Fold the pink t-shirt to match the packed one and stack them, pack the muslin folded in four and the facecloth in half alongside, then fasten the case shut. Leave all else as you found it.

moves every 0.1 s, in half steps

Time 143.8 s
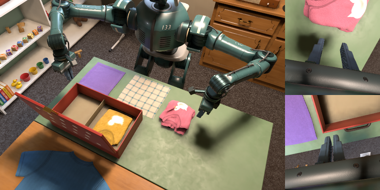C552 R410702429500600493456494410006e393653507 L564712385487599506541500591037e632670425

R558498501500500497504 L494500488
R564498500 L493500487
R571498501500500497500e509484482 L491500485
R577498497500498497500 L491500485500500503500
R581498495499498494505 L491500485500500503497
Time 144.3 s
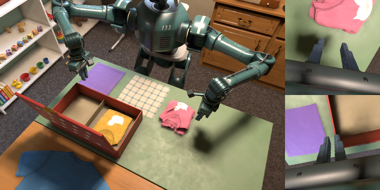C552 R429701429502600493457494410014e395650502 L562712382486599506541500591037e629671422

R585500494 L491500485
R589500492500500497503 L493500484
R592498487498500496500 L491500485
R593498483499498494504e530478447 L491500485
R592500479499498494500 L492500488
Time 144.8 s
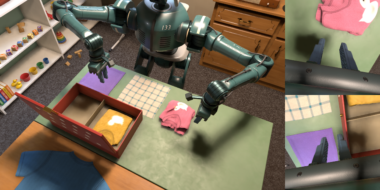C552 R453701426506600492457496410022e401646490 L560712378486599506541500591034e626671419

R592500474499498494503 L493502489
R592500471 L493502489
R590500467499500494500 L493500489
R587504465 L492502491
R584508462498498496504e558492441 L491506492
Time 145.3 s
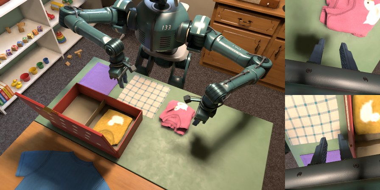C552 R478701417510599492458497409029e414643472 L558713375486599506541500591034e624671417

R581514460498498496500 L491510495
R577522462499498494500 L490510497
R571526462 L490512497
R568528463500500497503 L488514498
R563530466500500497500 L488514498e494494498
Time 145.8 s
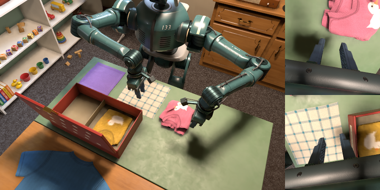C552 R498708407513599493459499409032e430646458 L555716374486599506541500591034e622672415

R557532467498500496500 L490514500e494494495
R552530467498500496500 L490512500e495500496
R546528468 L492514501502500501500
R541526471500498497500 L493512499
R537524473500498497503 L494510501
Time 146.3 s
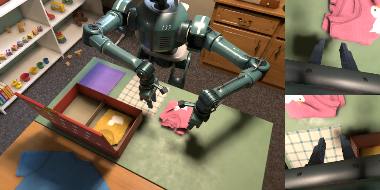C552 R510715398516598493460500409033e442652450 L553719374486599507541500591034e621671414

R532522477 L493510502
R529520480498500499500 L493510502500500500497
R526518480 L496508502500500500497
R523516480 L497506500
R521516483500500497500 L497506500
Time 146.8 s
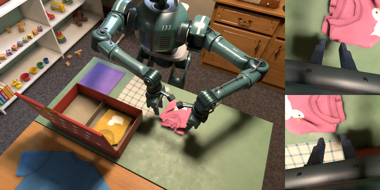C552 R518720393517598492460500408035e451657446 L551721375486599507541500591031e620672414

R518514487 L497506500
R510508490 L497504500
hold
hold
hold
R500502500 L500502500
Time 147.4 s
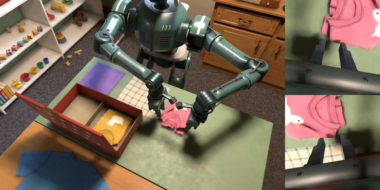C552 R520722391518598492460500408035e454659445 L551722375486599507541500591031e620672414

R501506498 L500506500
R501510498 L499510502
R502512501 L500512503
R502516501 L500514503
R501518498 L500518503500500500503
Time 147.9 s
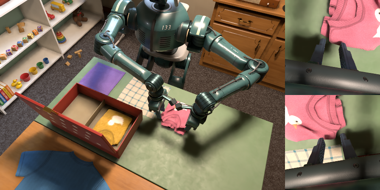C552 R520725391518598492460500408035e454660445 L551725375486599507541500591032e620673414

R501522498 L500522503
R500524500 L500524503
R500526500 L500524503
R501526498 L499524502
R501522498 L499522502
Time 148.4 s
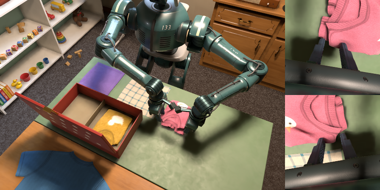C552 R520732391518598492460500408035e455664444 L551732376486599507541500591034e621675414

R501520498 L500520503
R500516500 L500516503
R500514500 L499512502
R500510500 L499510502
R501508498 L500508500
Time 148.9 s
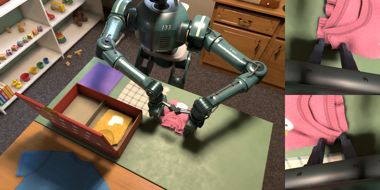C552 R520735391518598492460500408035e455666444 L551735376486599507541500591034e621676414

R501506498 L500506500
hold
hold
R500502503500500500496 L500502503500500500495
R502502504500500500490 L502502504500500500490
R503500505500500500490 L502502504500500500490
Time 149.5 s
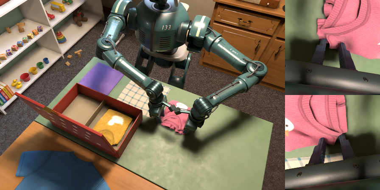C552 R521736391518598492460500408026e455666444 L551735377486599507541500591024e621677414

R502500504499500502495 L502504504500498500497
R502502504 L502504504
R502502504500500500496 L502502504500500500495
R502500504 L503502505
R502500504500500500495 L503502505500500500496
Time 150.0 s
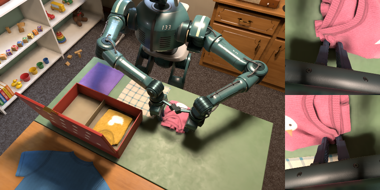C552 R521736393518598492460500408018e455666444 L551735378486599507541500591017e622677415

R503502505
R503502505500500500493 L502504504500500500493
R502500507502500501493 L503504505500500500493
R502502507 L505502507
R503502505 L503504505
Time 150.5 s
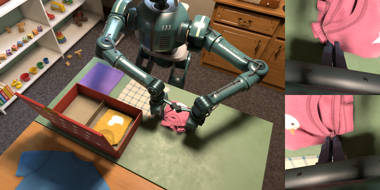C552 R522736394517598492460500408004e455665444 L552735379485599506541500591004e623676416

R502502504 L502504504
hold
hold
L500504503
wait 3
R500498500 L502498501
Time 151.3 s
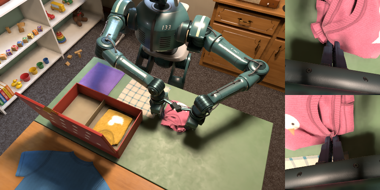C552 R522736395517598492460500408004e455665444 L552735380485599506541500591004e623676416

R500492500500502500500 L502494501500500500500
R500488500 L502490501
R502484501498502499500 L502486501497502500500
R502480501497502500500 L500480503
R500478503e500476503 L502478504499502502500
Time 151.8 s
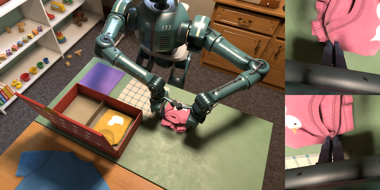C552 R522732395517598491458499409004e454663444 L552732380485599505541501591003e624676417

R500474503499502502500 L502474504499502502500
R502472504499504502500 L502470504497504500500
R503468505497504500500 L503468505497504500495
R503466505496504502500 L504466508496502502500
R505464507495502503500 L504464511496498502500
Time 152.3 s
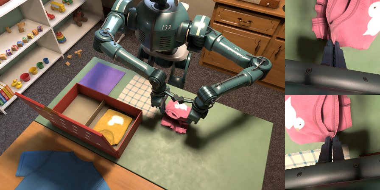C552 R523724396516598488455496411004e454656446 L553724382484599503544504590003e626673419

R507464511495500503500 L507464511496498502500
R506464512496500502500 L506466512495498503500
R506466512496500502500 L507468513495498503500
R506468512495500503500 L507468513496498502500
R507472511495500503500 L508472512496498502500
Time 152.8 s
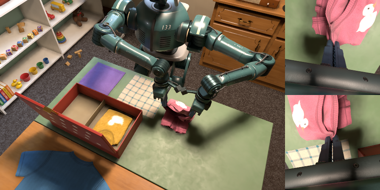C552 R525715399513598483456491411004e454649447 L555715385482598498542509590003e630671422

R507476511496500502500 L507476511496498502500
R507478511 L506480512496498502500
R505482509497500500500 L507484511
R504486508 L505488509499498502500
R503488505499498502500 L503488505
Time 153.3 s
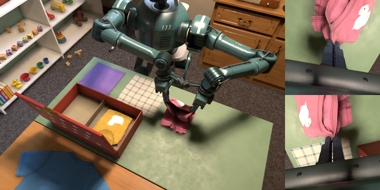C552 R526709402512597480456487411004e454645449 L557710388480598495540513591003e632671425

R503492505499500502500 L503490505497500500500
R502496504
hold
hold
hold
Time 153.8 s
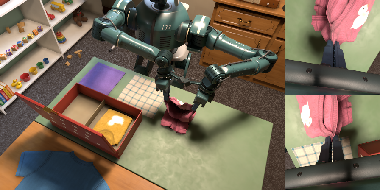C552 R526708403511597480456487411004e455644449 L557708389480598494540514591003e633670426

hold
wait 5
R500494500497500500500 L500494500
R500486500 L500486500499500502500
R500482500496500502500 L500482500496498502500
R500482500 L500482500496498502500
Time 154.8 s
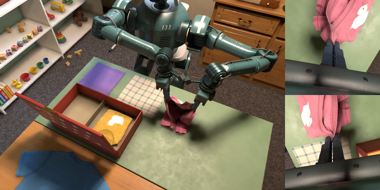C552 R526705403511597477456484412004e455642450 L557706389479598492539516591003e633670426

R500482500497500503500 L500480500496500502500
R500478500496500502500 L500478500496500502500
R500472500494500501500 L502474501496498502500
R500470500493500502500 L502470501495498503500
R500466500495502503500 L500466500495498503500
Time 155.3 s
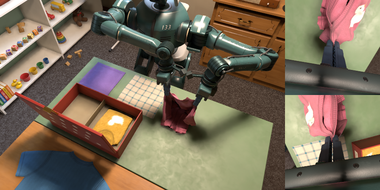C552 R526699403509596473456479413004e455638452 L557699389477597488538521590003e634669427

R500462500495502503500 L500462500493498502500
R500458500492500504500 L499458502492498504500
R500456500492500504500 L499456502491498505500
R500454500491502505500 L500452500491498505500
R500452497491502505500 L500450500490498502500e497482500
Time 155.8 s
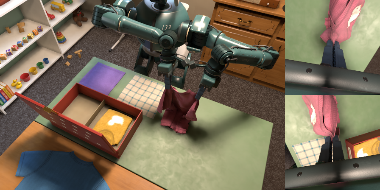C552 R526687402505594466456471415004e457632455 L557687389474594480535529589003e634667427

R501448498489500504500 L500448500489496504500
R498446499489500504500 L500448500491496505500
R498446496489502504500 L498448496491498505500
R498448493491504505500 L496448492489498504500
R495452491491502505500 L496450489488498506500
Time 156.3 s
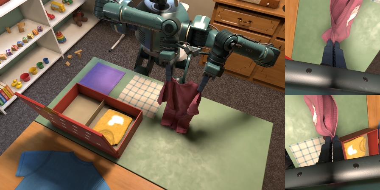C552 R526672401500590457456462419004e459625459 L557673388471591470531539587003e632663426

R494452488489502504500 L494452488488498506500
R494454485489502504500e510476516 L493454487489498504500
R493456484489502504500 L493458484490498502500
R493460484491502505500 L493460484492498504500
R493464484492502504500 L493464484492498504500
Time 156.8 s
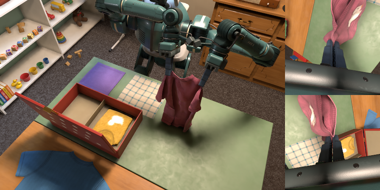C552 R524661397496586449456452424004e461620463 L555661384468587462528547583003e629659423

R495470483492502504500 L493468484492500504500
R494472485493502502500 L493472484492500504500
R494476488495500503500 L494474485
R494478488495500503500 L494478488495498503500
R496480489 L495482491495498503500
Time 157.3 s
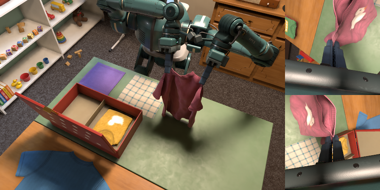C552 R522654394493583444457447427004e463618464 L553654380466583456526553581003e626657421

R496484492496502502500 L496484492496500502500
R496486492 L496484492496500502500
R496488492497500500500 L496488492
R498492496497500500500 L498492496497500500500
hold
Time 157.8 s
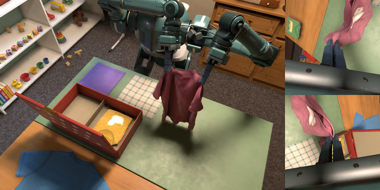C552 R522651392492581442457445428004e464618465 L552651379465582454526555579003e625656420

L500500500
hold
hold
hold
hold
